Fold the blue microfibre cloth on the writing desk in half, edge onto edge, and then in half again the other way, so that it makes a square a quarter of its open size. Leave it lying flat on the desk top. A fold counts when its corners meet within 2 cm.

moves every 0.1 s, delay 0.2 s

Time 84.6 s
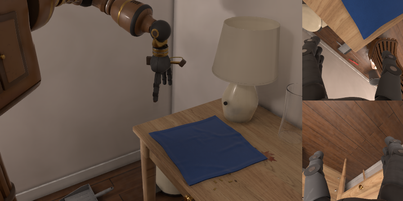C530 R501662318500600500525500597126t500425645i523574647m500574647r477574647e419616339 L505635511500600500475500403126t500576645i523426647m500426647r477426647e432551549

hold
Li500498499r500498499
Li500490495r500490495
Li500486493r500486493
Li500480489r500480489
Li500485491r500485491
Li500487491r500487491
Li500492493r500492493
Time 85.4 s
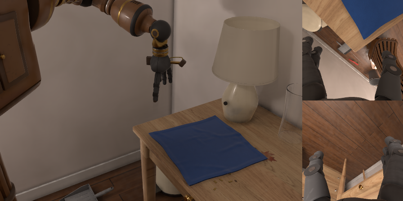C530 R501662318500600500525500597126t500425645i523574647m500574647r477574647e419616339 L505635511500600500475500403126t500576645i523408638m500426647r477408638e432551549

Li500494495r500494495
Lt500499500m500501500
L499502498500498500500t500491500m500509500
L498505495500494500500t500488500m500512500
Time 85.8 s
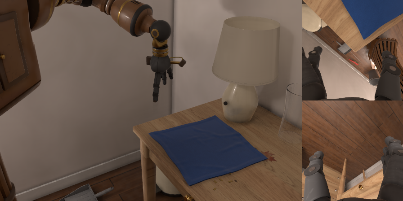C530 R501662318500600500525500597126t500425645i523574647m500574647r477574647e419616339 L505635511500600500475500403126t500576645i523398629m500426647r477398629e432551549

L497508491500489500500t500489500m500511500
L496511488500486500500t500491499m500511499
L495512487500485500500t500493500m500511500
L495512487500485500500t500494500m500511500
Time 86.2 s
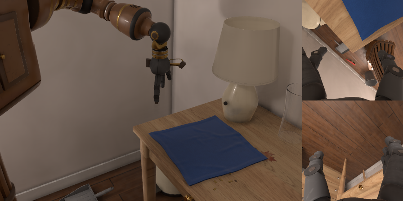C530 R501662318500600500525500597126t500425645i523574647m500574647r477574647e419616339 L504638509500600500487500401107t500564645i523397629m500439647r477397629e429564547

L496512487500484500500t500494500m500512500
L496513487500484500500t500493499m500512500
L495513487501485499500t500492499m500512500
L495513487501485499500t500491500m500512500
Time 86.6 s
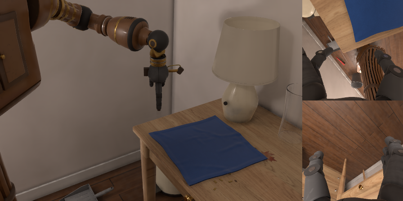C530 R501662318500600500525500597126t500425645i523574647m500574647r477574647e419616339 L502644503500600500511500401085t500556646i523397629m500453647r477397629e426578541

L496511488500485500500t500491500m500512500
L496510489500487500500t500491500m500512500
L497509491500489500500t500491500m500512500
L498506493500492500500t500491500m500505500
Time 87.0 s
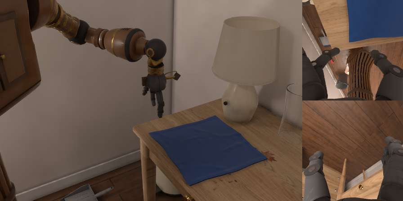C530 R501662318500600500525500597126t500425645i523574647m500574647r477574647e419616339 L500649497500600500533500406062t500547645i523397629m500468647r477397629e423589535

L499503496500495500500t500489500m500505500
Lt500488500m500504500
L499500500t500488500
L499500500t500488500
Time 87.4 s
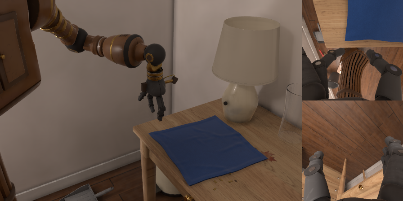C530 R501662318500600500525500597126t500425645i523574647m500574647r477574647e419616339 L500652495500600500543500410043t500537645i523397629m500476647r477397629e422592533

Lt500492498i500501501m500512496r500501501
Lt500496500i500501500m500501500r500501500
R500503500e500503500 L500503500t500497500m500498501e500503500
R500510500e500511500 L500510500i500499499r500499499e500510500
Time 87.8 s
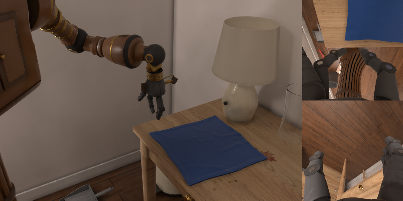C530 R501662318500600500525500597126t500425645i523574647m500574647r477574647e419616339 L499652495500600500543500410023t500525645i523397629m500484645r477397629e422592533

R499518500e500518500 L500518500i500498498r500498498e500518500
R500523500e499521500 L500523500e499522499
R500524500e499521500 L500525500i500496496m500499500r500496496e499524498
R500522500e500521500 L500522500i500496496r500497497e499522499
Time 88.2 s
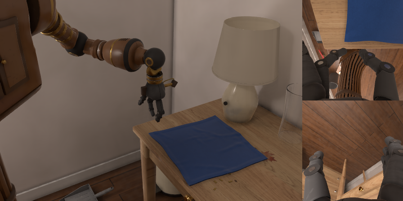C530 R501668318500600500525500597126t500425645i523574647m500574647r477574647e418622339 L499658495500600500543500410025t500523645i523401632m500480647r477401632e422599532

R500516500e500520500 L500516500r500497498e501517503
R500507500e501514500 L500508500e502509504
Lr500496496
L499499500r500498498
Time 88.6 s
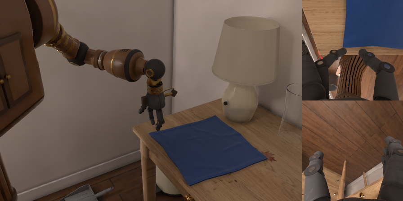C530 R501677318500600500525500597126t500425645i523574647m500574647r477574647e419630339 L499667495500600500543500410026t500523645i523401632m500479647r477400632e422607533

hold
hold
L499508498
L497516497
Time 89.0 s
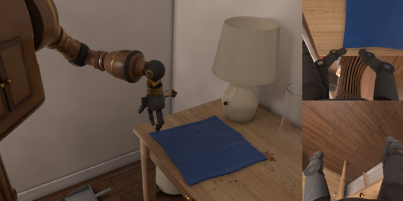C530 R501676318500600500525500597126t500425645i523574647m500574647r477574647e419630339 L499666495500600500543500410026t500523645i523401632m500479647r477398629e422607533

L497517498
L499513499
L500507499
hold
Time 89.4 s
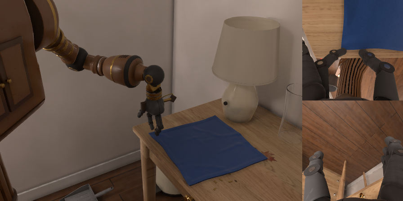C530 R501677318500600500525500597126t500425645i523574647m500574647r477574647e419630339 L498673494500600500543500410026t500523645i523401632m500479647r477398629e420612528

hold
hold
L500501500
L500503500
L500504500
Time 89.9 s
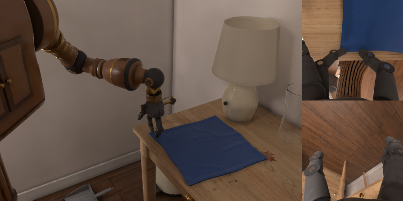C530 R501677318500600500525500597126t500425645i523574647m500574647r477574647e419630339 L499674494500600500543500410026t500523645i523401632m500479647r477398629e420613528

L500504500
L500504500
L499505500
L499505500
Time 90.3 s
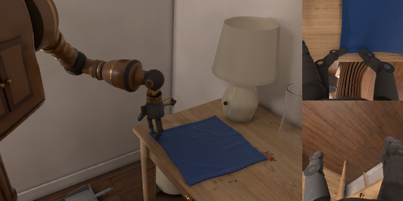C530 R501677318500600500525500597126t500425645i523574647m500574647r477574647e419630339 L499676494500600500543500410026t500523645i523401632m500479647r477398629e420614527

L500500500
hold
hold
hold
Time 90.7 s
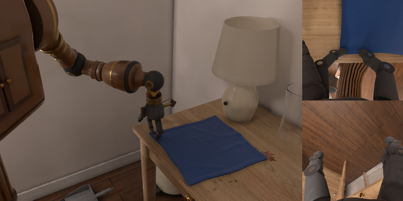C530 R501677317500600500525500597126t500425645i523574647m500574647r477574647e419630339 L499676494500600500543500410026t500522645i523401632m500479647r477398629e419615526

hold
hold
Li500496497m500501500
Lt500495500m500505500
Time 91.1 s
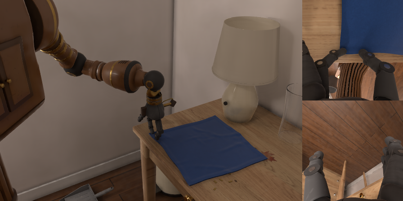C530 R501677318500600500525500597126t500425645i523574647m500574647r477574647e419630339 L499676494500600500543500410026t500522645i523401632m500479647r477398629e419615526

hold
L499501501t500495500m500505500
Lt500495500m500505500
L500501500t500495500m500505500
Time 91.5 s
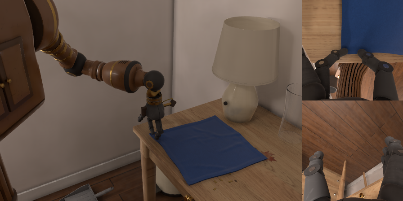C530 R501677318500600500525500597126t500425645i523574647m500574647r477574647e419630339 L499676494500600500543500410018t500519645i523398629m500483646r477398629e419614526

Lt500495500m500505500
Lt500495500m500505500
Lt500495500m500505500
Lt500495500m500505500
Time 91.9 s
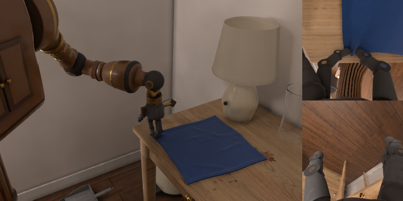C530 R501677318500600500525500597126t500425645i523574647m500574647r477574647e419630339 L499676494500600500543500410008t500514645i523397629m500489646r477398629e419615526

L499502501t500494500m500505500
Lt500494500m500505500
Lt500497499m500503499
L499502501t500492497i500502502m500510496r500502502
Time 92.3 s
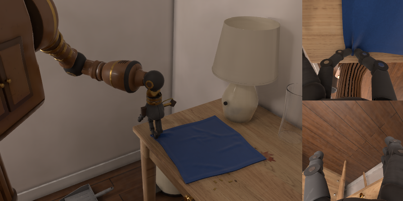C530 R501677317500600500525500597126t500425645i523574647m500574647r477574647e419630339 L499676494501600500543500410003t500512646i523397629m500491648r477398629e419614527

L499502501t500488495i500506505m500516493r500506505
Lt500486494m500519491
L499501501i500506505r500506505
Li500506505r500506505
Li500506505r500507505
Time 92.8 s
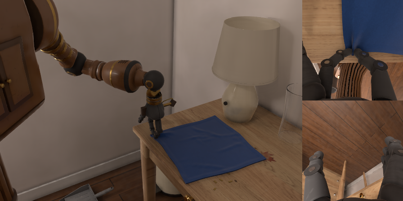C530 R501677318500600500525500597126t500425645i523574647m500574647r477574647e419630339 L499676494501600500543500410002t500511646i523403633m500492647r477403634e419614527

Li500507505r500507505
Li500504503
Lr500505503
Li500501501r500503502
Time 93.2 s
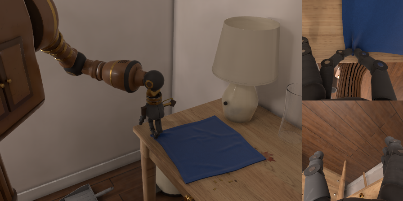C530 R501677318500600500525500597126t500425645i523574647m500574647r477574647e419630339 L499676494500600500543500410002t500511646i523410639m500492647r477410639e419614527

Lr500503501
Lr500502501
Lr500502501
L501496497500500500500r500504502
L503486492499500499500
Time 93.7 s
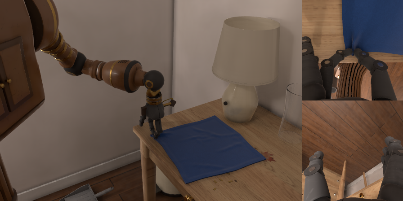C530 R501677318500600500525500597126t500425645i523574647m500574647r477574647e419630339 L499676494500600500543500410002t500511646i523411640m500492647r477415642e419614527

L507476484498500498500
L510469477498501498500r500503501
L512468472498500497500
L513471469497500497500r500503501
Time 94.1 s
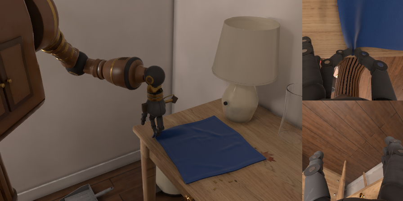C530 R501677318500600500525500597126t500425645i523574647m500574647r477574647e419630339 L502667487503600498543497410001t500511646i523411640m500492647r477419644e423615525

L514475467496500497500
L515478465496500496500
L515486463497500497500
L516496461498500498500
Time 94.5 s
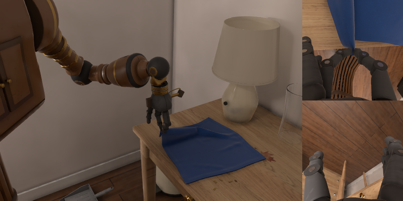C530 R501677318500600500525500597126t500425645i523574647m500574647r477574647e419630339 L508655473508599493542490410001t500511646i523411640m500492647r477422645e430622514

L516507462499500498500
L514515465499500498500
L511518472
L508516481
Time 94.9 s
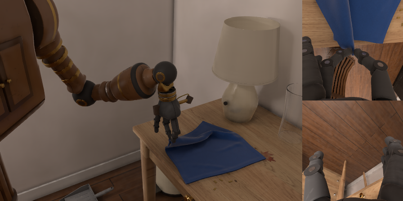C530 R501677317500600500525500597126t500425645i523574647m500574647r477574647e419630339 L515658456511599490542487410001t500511646i523411640m500492647r477422645e435633489

L504511489
L502505496
hold
hold
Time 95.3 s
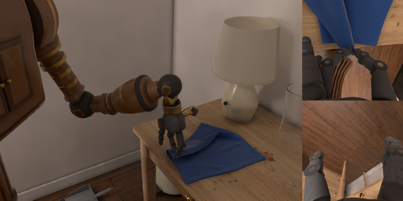C530 R501677318500600500525500597126t500425645i523574647m500574647r477574647e419630339 L518663451511599490542486410001t500511646i523411640m500492647r477422645e435635480

hold
hold
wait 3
L502505493501500501500
L505510486503500503500
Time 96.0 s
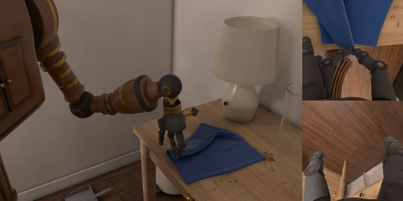C530 R501677318500600500525500597126t500425645i523574647m500574647r477574647e419630339 L518663451511599490542486410001t500511646i523411640m500492647r477422645e435635481

L508515479504500504500
L510517476504500504500
L508513481504500503500
L505508488503500502500
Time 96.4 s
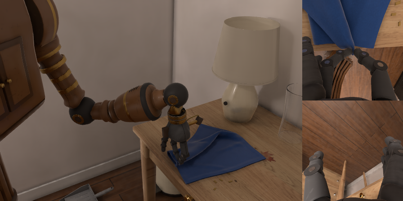C530 R501677317500600500525500597126t500425645i523574647m500574647r477574647e419630339 L521669443506600495543493410001t500511646i523411640m500492647r477422645e438635467

L502504494
hold
L499500500
hold
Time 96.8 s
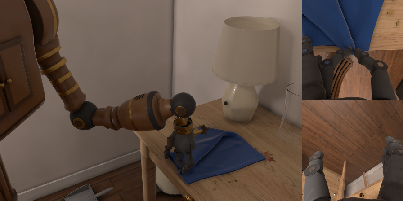C530 R501677318500600500525500597126t500425645i523574647m500574647r477574647e419630339 L523671439504600498543496410001t500511646i523411640m500492647r477422645e440635461

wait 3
Lt500489495i500498499m500515493r500497499
Lt500499497i500494496m500503497r500488494
Lt500509498i500488491m500491499r500481488
Lt500511499m500487500r500483488
Lt500512500m500487501r500487491
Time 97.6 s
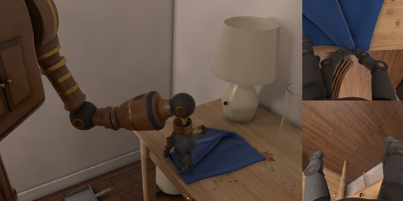C530 R501677318500600500525500597126t500425645i523574647m500574647r477574647e419630339 L523671439504600497543496410005t500513645i523407637m500490646r477411640e440635461

Lt500507501m500493501
Lt500503500i500496496r500496496
hold
L500491500499500498500i500496496
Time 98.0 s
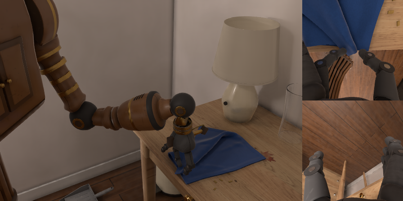C530 R501677318500600500525500597126t500425645i523574647m500574647r477574647e419630339 L523671439504600497543496410026t500523645i523401632m500479647r477399630e440635461

L500478499498500494500i500496496r500499499
L504472508498496494500i500496496r500500501
L512473524499490497500
L518480538500485499500r500500501
